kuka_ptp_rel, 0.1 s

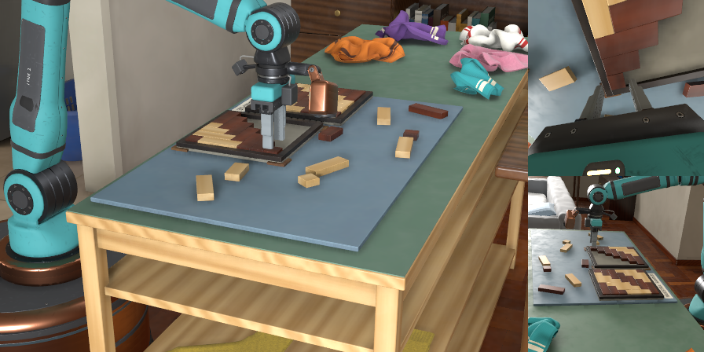R joints 18 6 102 0 72 -3, 675 -198 53, 0 0 -100, 26 97 0, 45. Camera 938 -1744 612, -17 91 -38, 98 18 -1

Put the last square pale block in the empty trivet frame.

PTP_REL {A1 0.53, A2 0.97, A3 -1.47, A4 -0.50, A5 0.49, A6 3.03}
